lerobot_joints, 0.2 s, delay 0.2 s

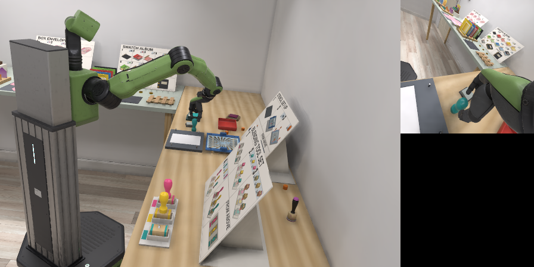R joints -36 133 87 53 83, 499 -348 74, -1 0 -100, 38 93 0, 26, tips 15 18 124, 15 75 125, 6 44 74, -10 40 67. Torso joints 514. Base. Camera -901 -1200 675, 80 46 -39, 53 -84 10
{"j1.pos": -35.5, "j2.pos": 132.9, "j3.pos": 86.9, "j4.pos": 53.0, "j5.pos": 82.5, "grip.pos": 27, "thumb_x.pos": 14.7, "thumb_y.pos": 18.3, "thumb_z.pos": 124.4, "index_x.pos": 15.3, "index_y.pos": 75.5, "index_z.pos": 125.3, "middle_x.pos": 6.0, "middle_y.pos": 43.7, "middle_z.pos": 74.3, "ring_x.pos": -9.9, "ring_y.pos": 40.2, "ring_z.pos": 66.6, "t1.pos": 514.1, "forward.pos": 0.0, "left.pos": 0.0, "turn_left.pos": 0.0}

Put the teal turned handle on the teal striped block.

{"j1.pos": -36.1, "j2.pos": 132.4, "j3.pos": 87.3, "j4.pos": 52.1, "j5.pos": 81.5, "grip.pos": 29, "thumb_x.pos": 14.8, "thumb_y.pos": 17.9, "thumb_z.pos": 124.4, "index_x.pos": 15.2, "index_y.pos": 75.8, "index_z.pos": 125.3, "middle_x.pos": 5.5, "middle_y.pos": 43.8, "middle_z.pos": 74.2, "ring_x.pos": -9.9, "ring_y.pos": 40.2, "ring_z.pos": 66.9, "t1.pos": 508.3, "forward.pos": 0.0, "left.pos": 0.0, "turn_left.pos": 0.0}
